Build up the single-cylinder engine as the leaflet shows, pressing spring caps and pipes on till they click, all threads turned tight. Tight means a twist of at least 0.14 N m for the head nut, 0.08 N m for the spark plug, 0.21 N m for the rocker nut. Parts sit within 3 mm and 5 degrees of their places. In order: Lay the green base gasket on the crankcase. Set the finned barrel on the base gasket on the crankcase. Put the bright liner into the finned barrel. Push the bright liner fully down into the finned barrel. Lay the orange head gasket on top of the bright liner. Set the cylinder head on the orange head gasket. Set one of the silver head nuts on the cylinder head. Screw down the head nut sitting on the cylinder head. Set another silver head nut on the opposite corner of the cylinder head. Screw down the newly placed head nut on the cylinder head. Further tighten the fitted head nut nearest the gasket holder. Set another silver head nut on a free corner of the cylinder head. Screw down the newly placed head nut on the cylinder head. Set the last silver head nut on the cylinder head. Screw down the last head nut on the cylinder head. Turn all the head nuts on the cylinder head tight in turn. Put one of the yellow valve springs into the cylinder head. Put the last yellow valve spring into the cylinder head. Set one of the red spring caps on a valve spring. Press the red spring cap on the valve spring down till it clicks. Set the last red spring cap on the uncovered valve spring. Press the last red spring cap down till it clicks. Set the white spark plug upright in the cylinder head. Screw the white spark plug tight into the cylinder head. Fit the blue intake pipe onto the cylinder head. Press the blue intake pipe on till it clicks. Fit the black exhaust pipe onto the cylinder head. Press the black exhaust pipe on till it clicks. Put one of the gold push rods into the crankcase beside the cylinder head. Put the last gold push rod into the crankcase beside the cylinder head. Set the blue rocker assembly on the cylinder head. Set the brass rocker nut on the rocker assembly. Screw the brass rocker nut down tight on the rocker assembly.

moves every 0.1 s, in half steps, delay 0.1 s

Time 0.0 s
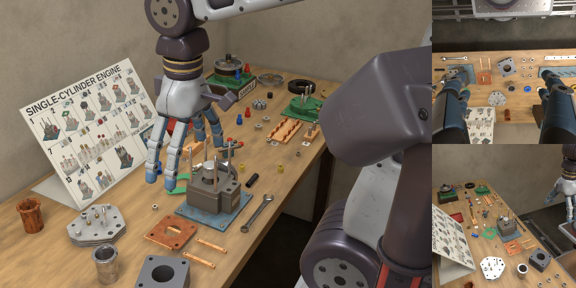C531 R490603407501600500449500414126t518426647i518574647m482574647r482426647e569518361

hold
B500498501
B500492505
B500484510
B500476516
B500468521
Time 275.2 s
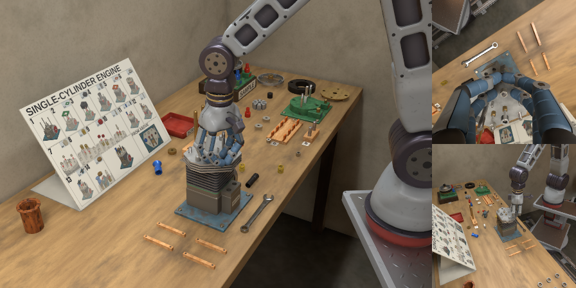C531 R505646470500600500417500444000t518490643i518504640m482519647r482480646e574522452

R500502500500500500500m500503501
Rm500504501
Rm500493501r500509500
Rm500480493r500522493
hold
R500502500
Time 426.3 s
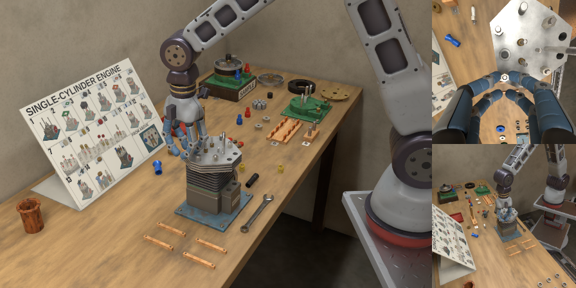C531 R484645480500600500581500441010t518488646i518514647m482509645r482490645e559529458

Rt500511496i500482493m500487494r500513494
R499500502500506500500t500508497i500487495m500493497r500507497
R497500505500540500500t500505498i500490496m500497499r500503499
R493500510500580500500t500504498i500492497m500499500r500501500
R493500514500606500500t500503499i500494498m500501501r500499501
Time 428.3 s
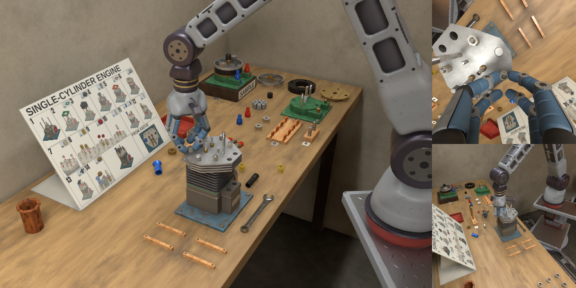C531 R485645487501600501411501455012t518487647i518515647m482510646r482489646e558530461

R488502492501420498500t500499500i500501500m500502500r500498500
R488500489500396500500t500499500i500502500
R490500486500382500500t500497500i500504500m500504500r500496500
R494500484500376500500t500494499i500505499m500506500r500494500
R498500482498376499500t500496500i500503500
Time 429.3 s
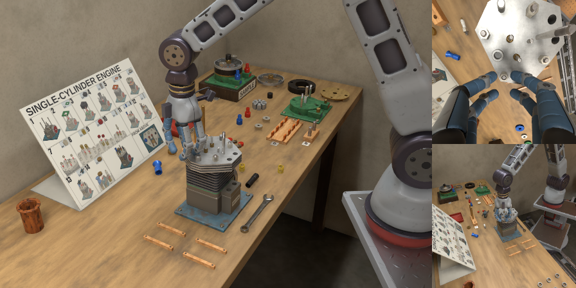C531 R484645480500600500576500435022t518481647i518519647m482518647r482482646e558529458

hold
R500500500500496500500r500499501
hold
Rt500503500i500498500m500498500r500501501
R500500500500502500500t500506500i500495500m500494500r500505500
R500500500500504500500i500495500r500506500
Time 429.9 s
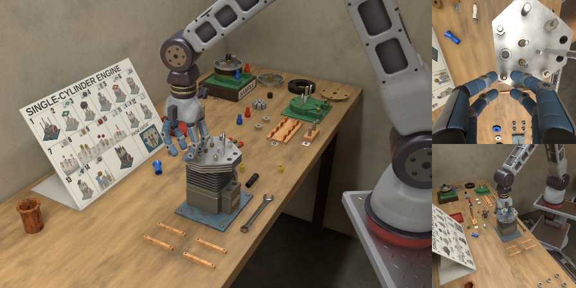C531 R484645479500600500583500445018t518484647i518517647m482517647r482482647e559529457

R499500502500510500500t500504500i500495500r500505500
R498500503500520500500t500505498i500494498m500493498r500507498
R494500505500548500500t500501500i500497500m500499500r500502500
R492500509500578500500
R491500513500602500500t500501500i500497500
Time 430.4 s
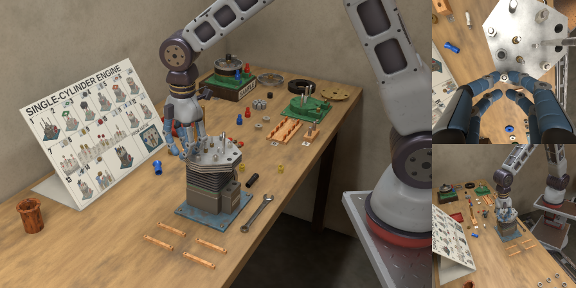C531 R483645481500600500553500415012t518487647i518514647m482511647r482488647e558530458

R493500517500616500500m500501500
R496500519500622500500i500496499
R500500517502624501500t501502499
R505500518502624501500i500495498
R507500517500624500500i500495498
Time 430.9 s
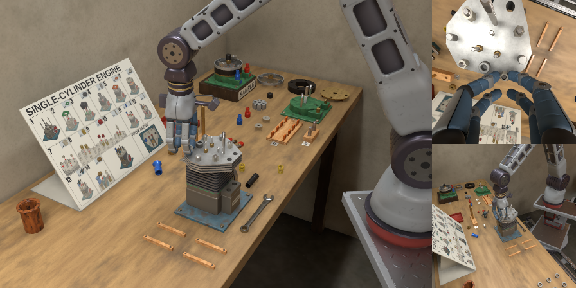C531 R483645485500600501448501414011t519487647i518514647m482512646r482488647e557530460

R511500515500624500500i500495498
R514500512500616500500t500503499
R510500507500574500500i500495498
R503500502500530500500t499503498i500494498
Rt499503498
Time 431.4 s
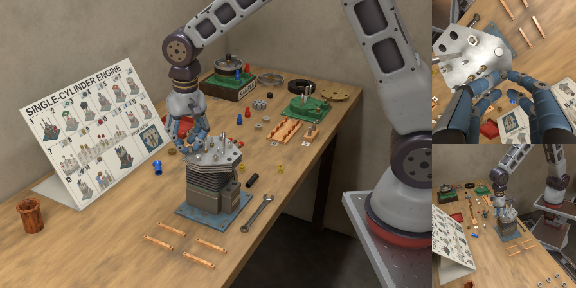C531 R485645487501600501406501465010t519487647i518513647m482512646r482488647e558530461

hold
R500500500500498500500t500502499i500496498m500502500r500498500
R498500499501492498500t500498499i500501498m500506500r500494500
R497500498501480496500t500496499i500502498m500506500r500494500
R493500495499450497500t500495499i500503498m500505500r500495500
R490500493500420500500t500496500i500504499
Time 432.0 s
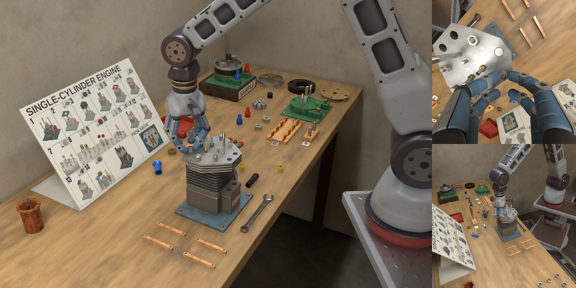C531 R484645487503600501411503455014t518484646i518514645m482517646r482483647e557530461

R489500488499396502500t500498501i500504501
R489500485499382502500i500503502
R493500483499376502500
R498500482497376501500
R503500482498376499500
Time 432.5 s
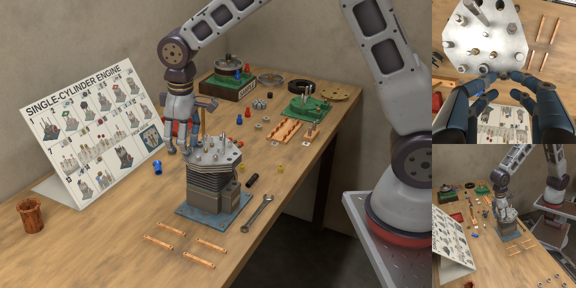C531 R482645483500600501499501400021t518481646i518519647m482518647r482482647e557530459

R505500482500376500500
R510500482500376500500
R512500486500384500500
R507500493500426500500
R502498497500472500500
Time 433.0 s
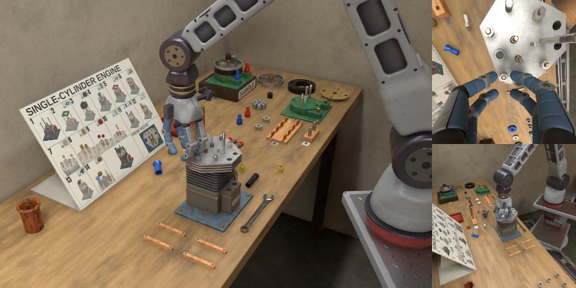C531 R484645479500600500582500443021t518481646i518519647m482518647r482482647e559529457

hold
R500500500500500500500
hold
Rt500501500i500498500m500498500r500503500
R499500502500502500500t500504500i500495500m500495500r500506500
R499500502500506500500t500504500
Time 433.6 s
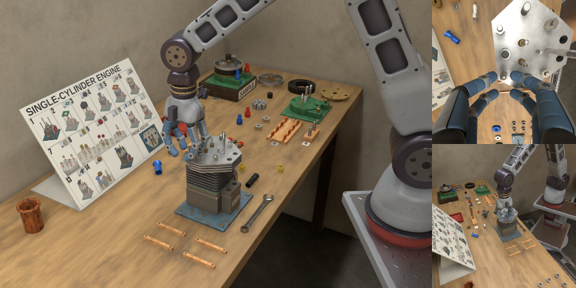C531 R484645479500600500583500445019t518483646i518517647m482517647r482484647e559529457

R499500502500510500500t500504500i500495500m500495500
R499500502500520500500t500501500i500497499m500497499r500504499
R494500505500548500500t500507498i500489496m500490496r500511496
R492500509500578500500t500512495i500481491m500482492r500519491
R491500513500602500500t500516492i500476488m500478489r500522488
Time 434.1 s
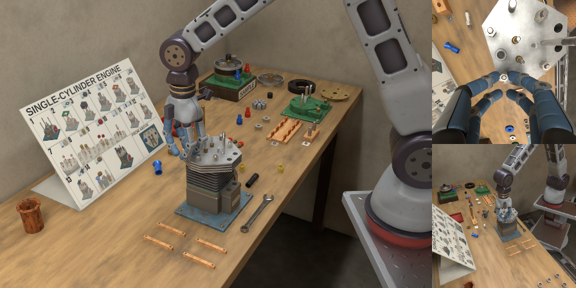C531 R483645481500600500552500415008t518488646i518512646m482506644r482495644e558530458

R493500517500616500500t500514493m500483491
R496500519500622500500i500477489m500484492r500516491
R499498519502624501500t500514494r500517492
R503498517503624499500i500476488m500483492r500517491
R507498517504624498500
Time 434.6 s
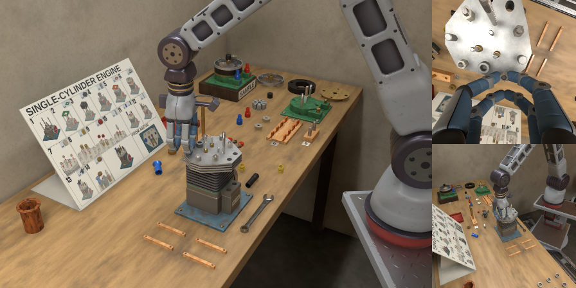C531 R482645485501600501458501409008t518488646i518512646m482506644r482495644e557530460

R511500515501624498500i500478489m500484492r500516491
R514498512500616500500t500513494i500480491m500487493r500514493
R510498507500574500500t500511495i500483492m500489494r500512494
R503498502500528500500i500484493m500490495r500510495
Rt500508497i500488495m500494497r500507497
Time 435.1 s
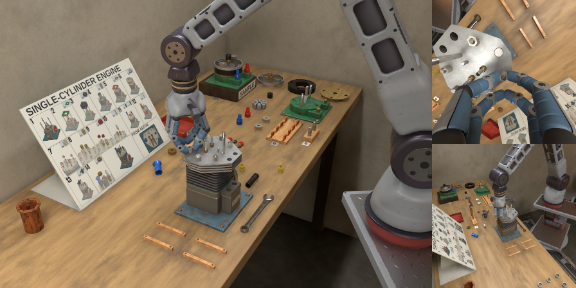C531 R485645487502600501406503465008t518488646i518512646m482506644r482495644e558530461

R499500502500500500500t500506497i500490496m500495498r500505498
Rt500503499i500494498m500499500r500501500
Rt500503499i500496499m500499500r500501500
R498500499501492498500t500501500i500498500m500499500r500501500
R497500498502480497500t500501500i500500499m500500499r500501500
R493500495501450498500t500500499i500500499r500500499
R491500492500420500500t500500499i500501499m500501499
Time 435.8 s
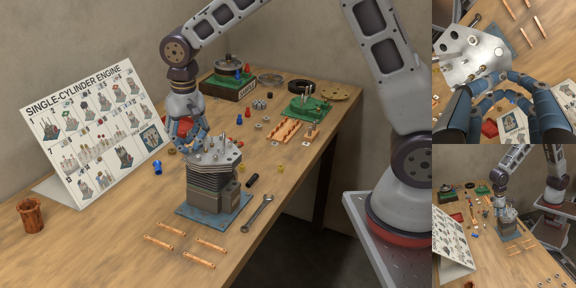C531 R484645487503600502414504449011t518486647i518513646m482508644r482494645e557531460

R489500488497396501500t500499500i500501500m500501500r500499499
R490500486497382501500t500497500i500503500m500503500r500497500
R493500485496376502500t500495500i500504500m500504500r500496500
R498500482496376502500t500496500i500504500
R501500481497376501500t500499500m500504501r500494501
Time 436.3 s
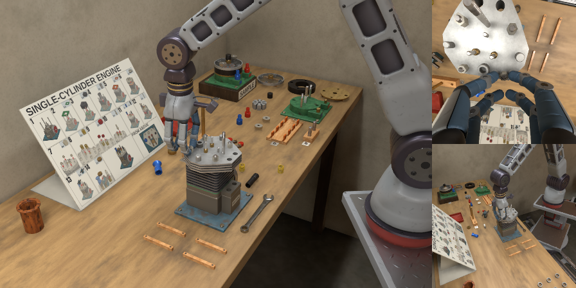C531 R482645484500600501488501401018t518482646i518517646m482511644r482491644e557530459

R505500482500376500500i500501500m500505501r500493501
R509500484501376498500m500505502r500493502
R512500486501384498500
R508500491500426500500t500499500m500503501r500497501
R504500498500472500500m500502501
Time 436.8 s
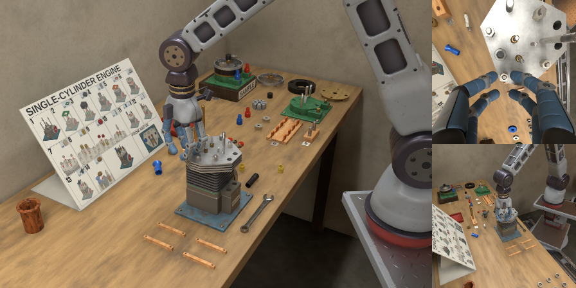C531 R484645479500600500581500441020t518482646i518518646m482517646r482483646e559529457

R500500500500496500500
Rr500499500
Rt500501500i500499500m500499500r500501500
R499500502500502500500t500504500i500496500m500495500r500505500
R499500502500504500500
R499500502500510500500t500504500i500496500m500495500
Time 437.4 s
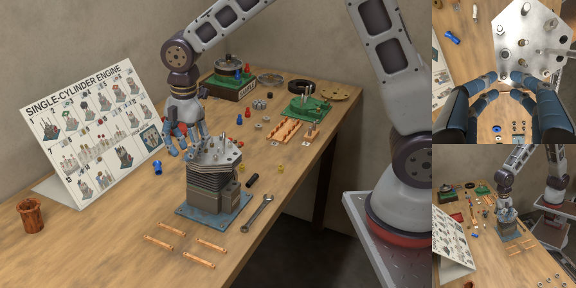C531 R484645479500600500583500444016t518484646i518516646m482515647r482485646e559529457

R497500501500520500500t500499500i500499500m500499500r500501500
R494500505500548500500t500504499i500493498m500493498r500507498
R492500509500578500500t500510496i500485494m500485494r500515494
R493500514500602500500t500517493i500477489m500477489r500523489
R493500517499616502500i500477489m500481490r500519490
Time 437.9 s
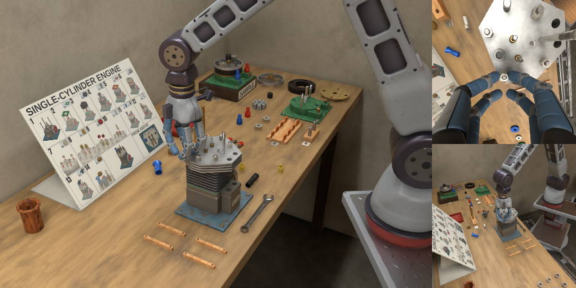C531 R483645481500600500544500410009t518488645i518513646m482506644r482494644e557530458

R496500519500622500500t500515493i500477489m500483491r500517491
R500500517503624499500
R503500517506624499500
R506498516506624499500i500477489
R510500514501624498500
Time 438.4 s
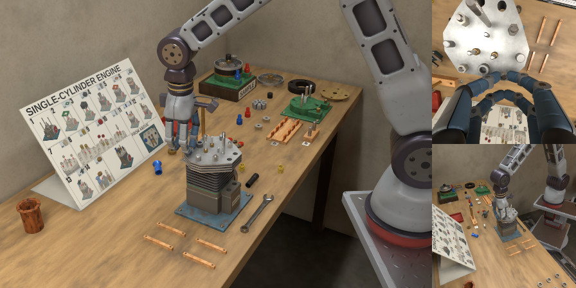C531 R483645485502600503448503414008t519488645i518512646m482505644r482495643e557531460

R514500512501616498500
R510498507500574500500
R503498502500530500500
Rt500513494i500481491m500486493r500513493
Rt500508497i500488495m500493497r500506497
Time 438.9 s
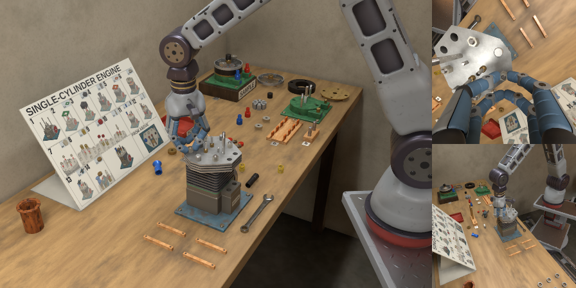C531 R485645487504600501406504465008t519488646i518512646m482505644r482495643e557531461

R500500500500498500500t500507498i500490497m500494498r500506498
R498500499501492498500t500503499i500496499m500498499r500502499
R497500498501482498500t500500499i500500499m500500499r500501500
R493502495501450498500t500500499i500500499m500500499r500500499
R490500493500418500500t500500499i500501499m500500499
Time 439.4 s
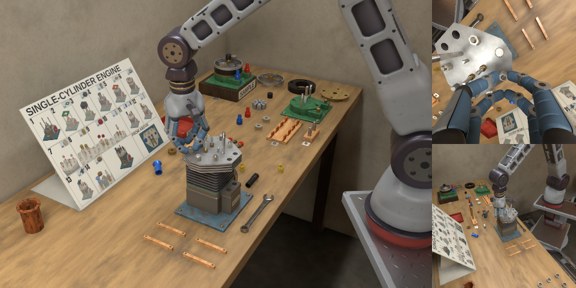C531 R484645487504600503414505450011t519486646i518513646m482507644r482493644e556531460

R488500489499394502500t500499500i500501500m500501500r500499500
R490500486496382502500t500497500i500503500m500502500r500497500
R494500484494378501500t500496500i500503500m500503500r500497500
R498500482494378501500
R501500481496376499500t500499500m500506501r500495501
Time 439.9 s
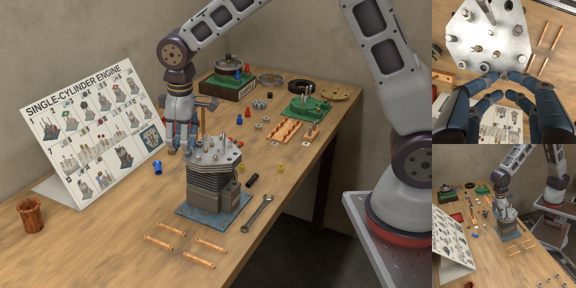C531 R482645483501600501499501400018t519482646i518517646m482510644r482490644e557530459

R505500482498376499500m500507502r500493502
R509500484500376500500i500501500m500507502r500493502
R512500486500384500500t500499501i500501501m500505502r500495502
R507500493500426500500r500497501
R502500497500470500500r500498501
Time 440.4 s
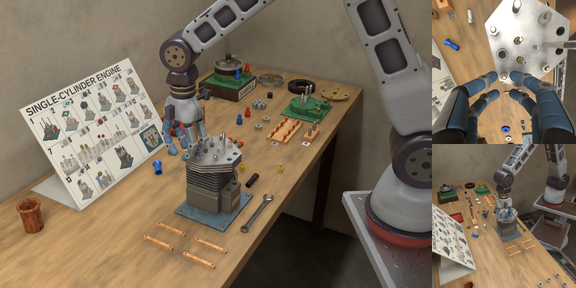C531 R484645479500600500582500443021t519482647i518518646m482518646r482483646e558529457

R500500500
Rm500501500
Rt500502500i500498500m500499500r500501500
R500500500500504500500t500505500i500495500m500495500r500505500
R500500500500506500500t500505500i500495500m500495500
R499500502500510500500t500505500i500495500m500495500r500505500
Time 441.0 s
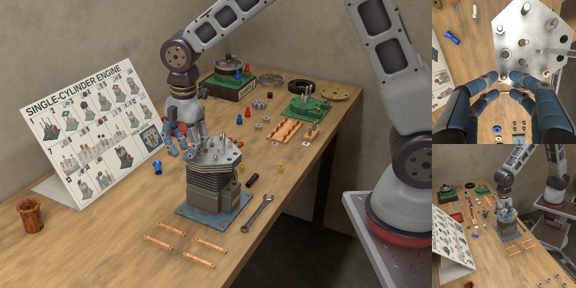C531 R484645479500600500583500444014t519485647i518515647m482515647r482485647e558529457

R498500503500520500500t500505498i500493498m500494498r500506498
R494500505500548500500t500510496i500485494m500486494r500514494
R492500509500578500500t500515493i500477489m500480490r500521490
R491500513500602500500i500478489r500516492
R493500517500616500500i500479490m500487494r500513494
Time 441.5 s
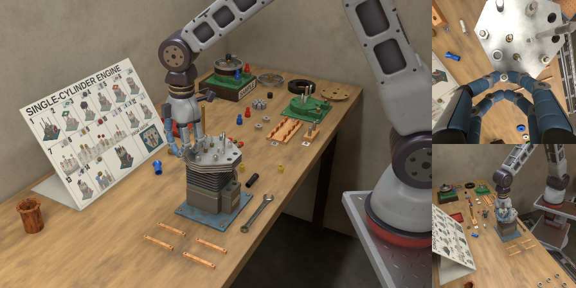C531 R482646482501600500534500406008t519489646i518512646m482506643r482495643e557530458

R497500518502622501500t500512495i500482492m500489496r500510496
R500498517504624501500t500510496i500483493m500491497r500508497
R503498517506624499500t500509496i500485494m500493497r500507497
R506500516507624497500t500508497i500488495m500496498r500505498
R510500514504624498500t499506498i500491497m500498499r500502499
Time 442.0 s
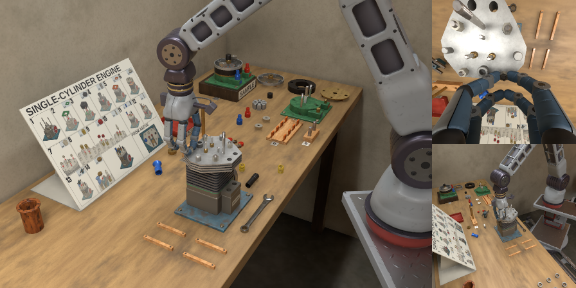C531 R483646486503600504431505428008t519488647i518512646m482506644r482494644e556531460

R512498511501616498500t499504499i500493498m500501500r500499500
R510500507500574500500i500495498m500501500
R503500502500530500500t500504499i500496499m500502501r500498501
Rt500503499i500497499m500502501r500498501
R499500502i500498499m500502501r500498501
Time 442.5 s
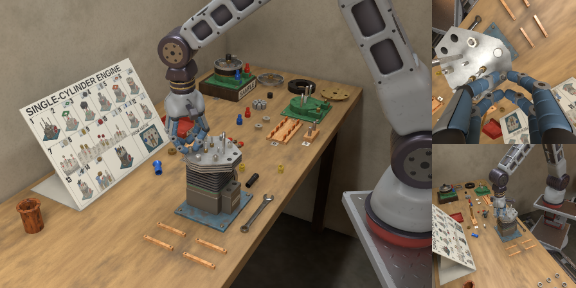C531 R485645487505600502406505465010t518487647i518512647m482508645r482492645e556531460

R499500502500498500500t500502499
R498500499501492498500t500501500i500499500m500500499r500501500
R497500498502480497500t500499500i500499500
R493502495501450498500i500501500r500500499
R491502492500418500500t500499500m500501501r500499500
